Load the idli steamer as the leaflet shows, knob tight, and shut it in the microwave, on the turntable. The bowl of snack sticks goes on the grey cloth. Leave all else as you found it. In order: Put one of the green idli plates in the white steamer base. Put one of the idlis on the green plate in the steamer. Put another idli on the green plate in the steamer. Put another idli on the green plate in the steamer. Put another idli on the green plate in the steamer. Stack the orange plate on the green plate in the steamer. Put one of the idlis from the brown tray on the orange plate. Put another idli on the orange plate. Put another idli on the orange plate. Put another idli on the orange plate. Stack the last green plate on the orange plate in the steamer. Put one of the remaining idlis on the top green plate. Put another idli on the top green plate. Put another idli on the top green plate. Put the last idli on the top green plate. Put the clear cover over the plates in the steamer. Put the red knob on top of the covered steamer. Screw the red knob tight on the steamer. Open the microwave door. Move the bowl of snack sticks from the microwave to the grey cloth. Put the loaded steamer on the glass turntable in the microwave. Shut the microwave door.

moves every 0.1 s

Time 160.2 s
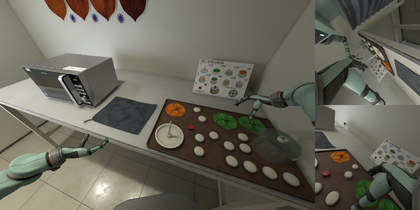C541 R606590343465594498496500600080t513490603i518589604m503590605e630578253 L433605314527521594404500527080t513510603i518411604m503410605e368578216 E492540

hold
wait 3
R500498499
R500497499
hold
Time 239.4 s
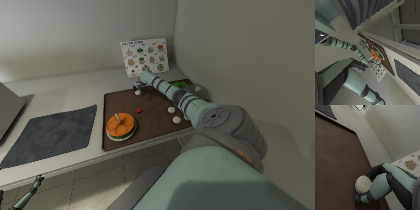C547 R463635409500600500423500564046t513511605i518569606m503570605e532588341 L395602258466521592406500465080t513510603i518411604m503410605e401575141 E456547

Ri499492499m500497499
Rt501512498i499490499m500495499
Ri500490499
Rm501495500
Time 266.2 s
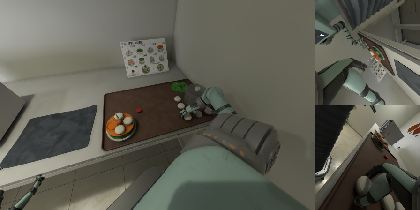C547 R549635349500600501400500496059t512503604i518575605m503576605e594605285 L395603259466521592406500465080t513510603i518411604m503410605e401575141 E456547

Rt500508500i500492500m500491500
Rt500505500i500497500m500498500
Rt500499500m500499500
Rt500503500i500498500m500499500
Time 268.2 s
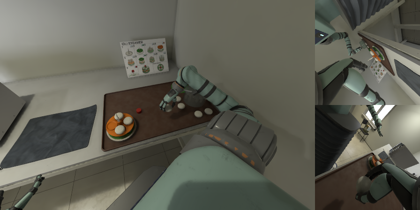C547 R514610346500600502412501452043t513511604i518566605m503568605e589590317 L395603259466521592406500465080t513510603i518411604m503410605e401575141 E456547

R453479497500482501500e463490541
R452478496500482501500e459488539
R453479494500482501500e456488535
R453481492499482501500e452491530
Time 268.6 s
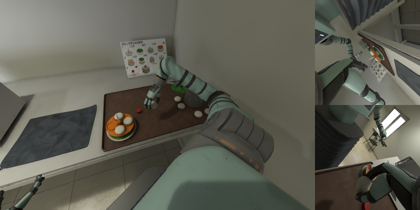C547 R493601344500600501429501429043t513511604i518566605m503568605e572585335 L395603259466521592406500465080t513510603i518411604m503410605e401575141 E456547

R452486490500482501500e448495525
R451490487500483501500e445497519
R450492483500483501500e444499513
R450492481500482502500
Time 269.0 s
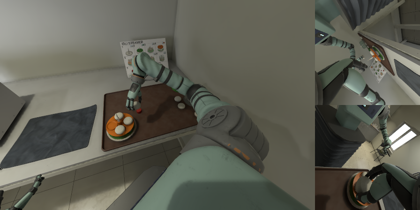C547 R471598338500600501450500413043t513511604i518566605m503568605e548582344 L395603258466521592406500465080t513510603i518411604m503410605e401575141 E456547

R450493481500482502500
R450493481501482501500
R451493481501482501500
R454495481500482501500t499513499e443491490
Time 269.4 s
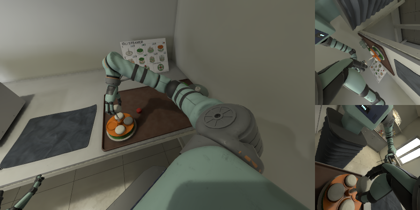C547 R449595331500600500476500403043t513511604i518566605m503568605e522578345 L395603258466521592406500465080t513510603i518411604m503410605e401575141 E456547

R462504485500483501500
R472514489500484501500
R484525494501485502500
R493533498501485502500
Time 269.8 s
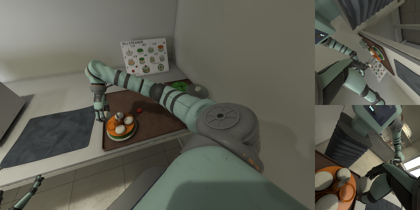C547 R439604327499600500500500400043t511511605i518566605m503568605e506577339 L396602258466521592406500465080t513510603i518411604m503410605e402575141 E456547

R499532500500487501500
R501526500500491500500t502513498
R502515499501495500500
R502505499
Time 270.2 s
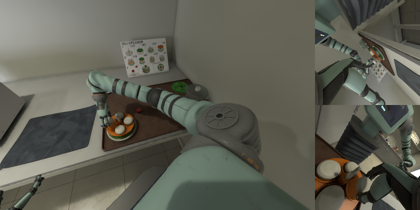C547 R438614327499600500513500401043t512511605i518566605m503568605e502582335 L395602258466521592406500465080t513510603i518411604m503410605e402575141 E456547

hold
R501499500500500501500
hold
hold
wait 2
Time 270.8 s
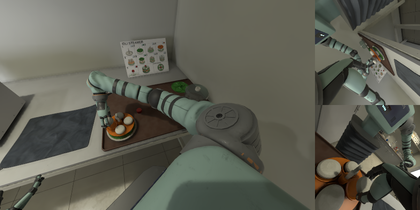C547 R438614327498600500513500401043t512511605i518566605m503568605e502582335 L395602258466521592406500465080t513510603i518411604m503410605e402575141 E456547

R503498500
hold
hold
hold
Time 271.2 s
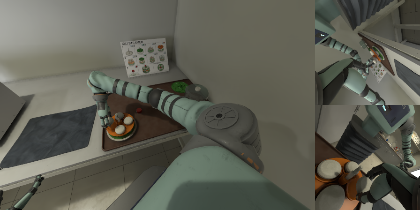C547 R439614327498600500513500401043t512511605i518566605m503568605e503582335 L395602258466521592406500465080t513510603i518411604m503410605e402575141 E456547

R504508500
R506517501
R505516501e503506498
R503510500t501510499i500494499m500496500e500502499
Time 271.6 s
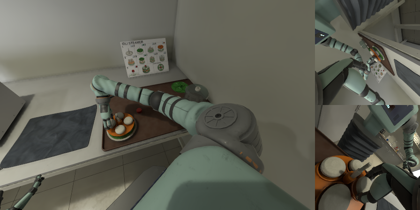C547 R440620327498600500513500401043t512511605i518566605m503568605e504585334 L395603258466521592406500465080t513510603i518411604m503410605e402575141 E456547

R502505500t500503500i500498500m500499500e499502498
R502502499t500499500i500501500m500501500e499502499
Rt500499500i500501500m500501500e499501500
Rt500498500i500502500m500502500
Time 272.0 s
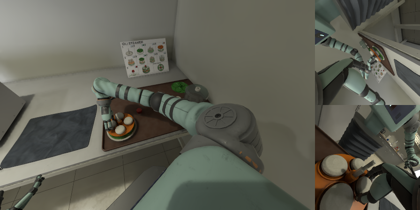C547 R440622327499600500513500401045t512510605i518567605m503569605e504586334 L395603258466521592406500465080t513510603i518411604m503410605e402576141 E456547

Rt500498500i500502500m500503500
Rt500495500i500506500m500506500
Rt500494500i500507500
hold
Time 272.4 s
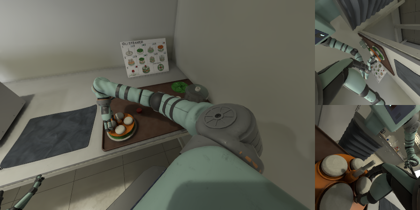C547 R440622327498600500513500401055t512505605i518573606m503574605e504586334 L395603258466521592406500465080t513510603i518411604m503410605e402575141 E456547

hold
hold
R501497500
R501490500
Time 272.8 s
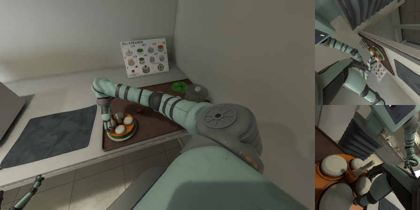C547 R440621327498600500513500401060t512503605i518575605m503575605e504586334 L395603258466521592406500465080t513510603i518411604m503410605e402575141 E456547

R502482500
R503476500500502500500
R502473500500506500500
R502469501500508500500t501500500
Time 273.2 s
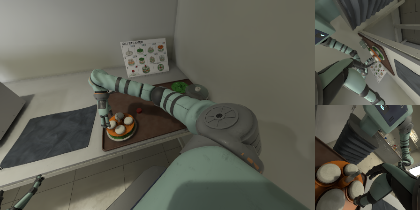C547 R440611327498600500507500400060t512503605i518575605m503575605e505581338 L395603258466521592406500465080t513510603i518411604m503410605e402575141 E456547

R503465502500510500500
R504468508499512500500
R505473516499513500500t500502500i500498500m501497500e508488508
R507480526500515500500t500504500i500496500m501495500e510491508
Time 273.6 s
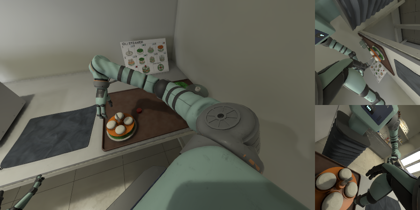C547 R441599331499600500491500400059t513503605i518575605m503575605e509574342 L395603258466521592406500465080t513510603i518411604m503410605e402575141 E456547

R509486534500516500500t500504500i500496500e512492508
R510490538499517500500t500504500i500496500m500497500
R511492539500518500500t500502500i500499500m500499500
R515495536501518500500t500506500i500496500m500497500
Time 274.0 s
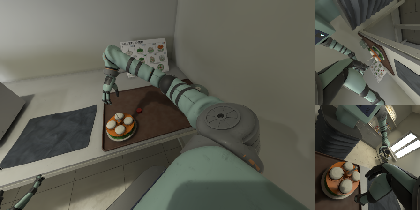C547 R444594347499600500465500406050t513507605i518570605m504570605e515571345 L395603258466521592406500465080t513510603i518411604m503410605e402575141 E456547

R519498532501517500500t499500500i500499500m500499500
R526501528500518500500t500505500i500496500m500498500
R531503525500518500500t500499500i500501500m500501500
R533506524500518500500
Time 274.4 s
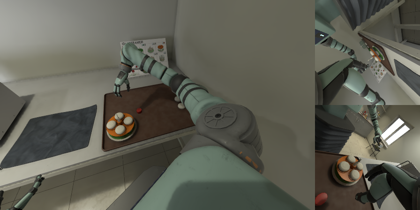C547 R457595362499600500438500422045t513510605i518568606m504569605e528572348 L395603258466521592406500465080t513510603i518411604m503410605e402575141 E456547

R532508523500518500500
R532509522500517500500e531510498
R532508522500517500500e530510496
R533507523500518499500
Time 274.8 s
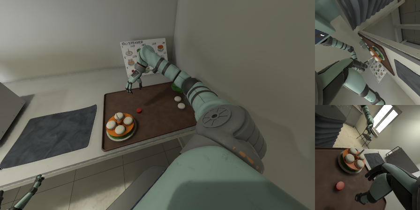C547 R471599372499600500419500442048t513509605i518570605m504570605e542576347 L395603258466521592406500465080t513510603i518411604m503410605e401575141 E456547

R533506523500518499500
R534507523500518500500
R534508521500517500500
R532508521500517500500
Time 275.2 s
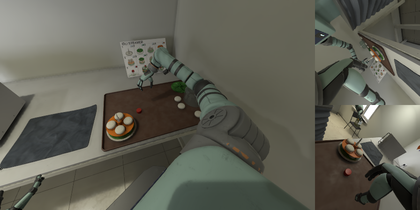C547 R485603383500600500406500466048t513509605i518570605m504570605e555577345 L395603258466521592406500465080t513510603i518411604m503410605e401575141 E456547

R531508522500518500500
R531507522500518499500
R532506522501518499500
R533505522501518500500
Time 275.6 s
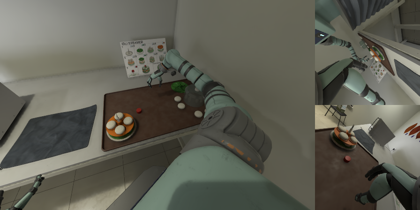C547 R497607392500600500400500490048t513509605i518570605m504570605e565577342 L395603258466521592406500465080t513510603i518411604m503410605e401575141 E456547

R534505522500518500500
R533506522500518500500e512502494
R532506523501518499500
R532506523501518499500
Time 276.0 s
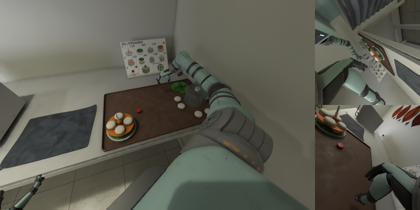C547 R512610402500600500402500518048t513509605i518570605m504570605e571578339 L395603258466521592406500465080t513510603i518411604m503410605e401576141 E456547

R533505522500518500500
R533505522500518500500
R532505522501518499500
R533505522501518499500
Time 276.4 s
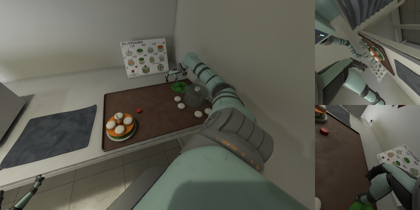C547 R528613414500600500412500548048t513509605i518570605m504570605e574577337 L395603258466521592406500465080t513510603i518411604m503410605e401576141 E456547

R534506521500518500500
R533506522500518500500
R533506523501518499500
R531508522501518499500
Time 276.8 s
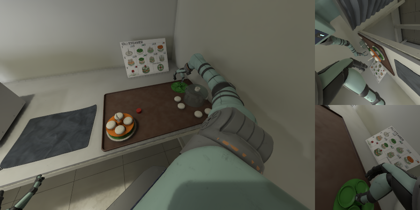C547 R542616423499600499426500567048t513509605i518570605m504570605e573575338 L395603258466521592406500465080t513510603i518411604m503410605e401576141 E456547

R527510520500517500500
R519513514500514499500
R510514508501512499500
R503509503501507499500
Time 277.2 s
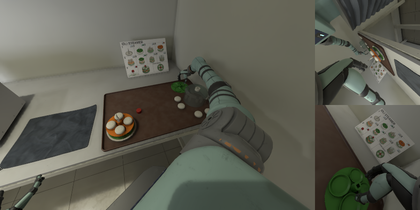C547 R551623430499600499444500583048t513509605i518570605m504570605e570575340 L395603258466521592406500465080t513510603i518411604m503410605e401576141 E456547

R500504499501503499500
R499501498
hold
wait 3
R499498499
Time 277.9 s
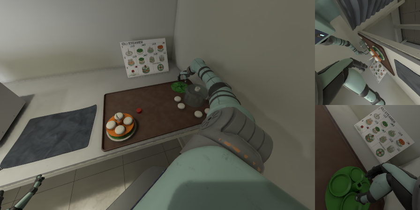C547 R551624430500600500445500584048t513509605i518570605m504570605e570576339 L395603258466521592406500465080t513510603i518411604m503410605e401576141 E456547

R498497498
hold
hold
hold
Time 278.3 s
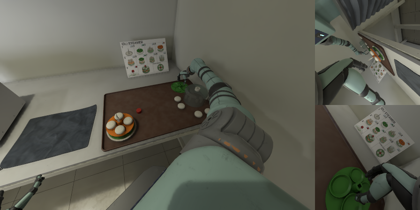C547 R550624430500600500445500584048t513509605i518570605m504570605e571576339 L395603258466521592406500465080t513510603i518411604m503410605e401576141 E456547

R499509502500500501500
R497519504t500502500i500498500m500497500
R497518502t500505500i500495500m500495500
R499512499
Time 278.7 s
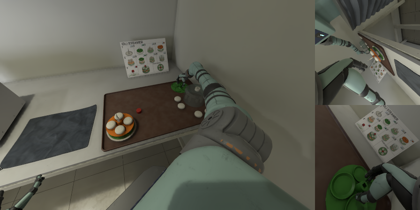C547 R549631431499600500445500584044t513511605i518568606m504567606e566578341 L395603258466521592406500465080t513510603i518411604m503410605e401576141 E456547

R500505499i500498500m500499500
Rt500507499i500495499m500497499
R500498498t500501500i500499500m500499500
Rt500501500i500498500m500497500
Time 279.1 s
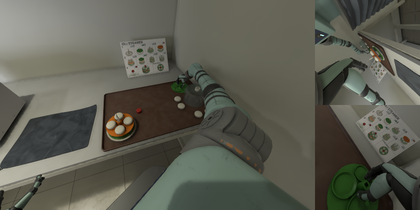C547 R549633431499600500445500584035t513516604i518563605m504564605e565579341 L395603258466521592406500465080t513510603i518411604m503410605e401576141 E456547

Rt500505500i500494500m500493500
Rt500511500i500488500m500488500
Rt500511500i500488500m500488500
Rt500501500i500499500m500499500
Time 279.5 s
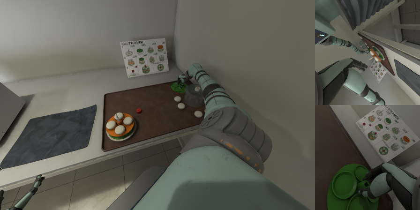C547 R549633431499600500445500584019t513523605i518554606m504554606e565579341 L395603258466521592406500465080t513510603i518411604m503410605e401576141 E456547

Rt500505498i500498499m500500499
Rt501511497i499495498m500498498
Rt501513496i499493497m500496498
Rt501511497i499493498
Rt500508498m500496499
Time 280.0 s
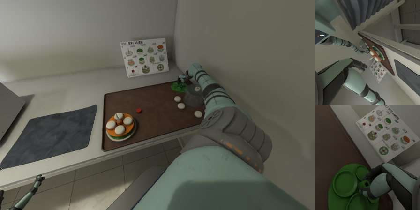C547 R549633431499600500445500584017t513525604i518554605m504555605e565579341 L395603258466521592406500465080t513510603i518411604m503410605e401576141 E456547

Rt500507498i500494499
hold
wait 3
R501497499
hold
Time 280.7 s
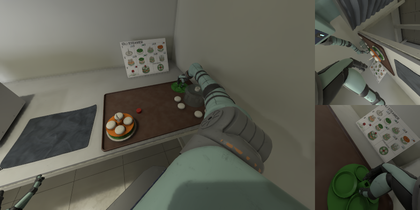C547 R549633431499600500445500584017t513524604i518554605m503554605e565579341 L395603258466521592406500465080t513510603i518411604m503410605e401576141 E456547

hold
hold
R499487498
R496477495
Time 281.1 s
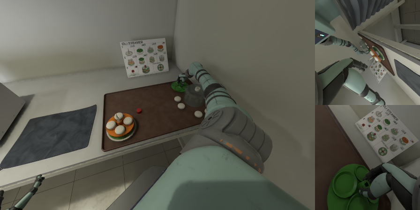C547 R549629430499600500445500584017t513524604i518554605m503554605e566578340 L395603258466521592406500465080t513510603i518411604m503410605e401576141 E456547

R486474486
R475474477t501511498i499493498m500496499
R467476470t501512497
R462478466i499492497
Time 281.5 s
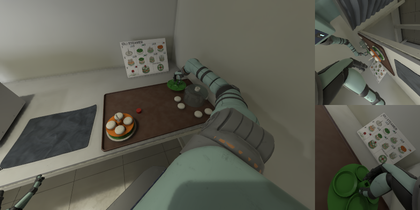C547 R539620422500600501446500584017t513525604i518553605m503554605e577577335 L395603258466521592406500465080t513510603i518411604m503410605e401576141 E456547

R460481465499499501500m501495498
R458483465
R459483467i500493498
R460482469499499500500
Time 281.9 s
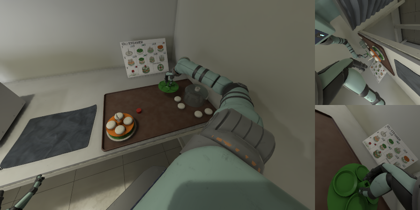C547 R519612406500600500445500583016t513525604i518553605m504554605e583573333 L395603259466521592406500465080t513510603i518411604m503410605e401576141 E456547

R460481469
R460480468
R459479467499499501500
R459479467
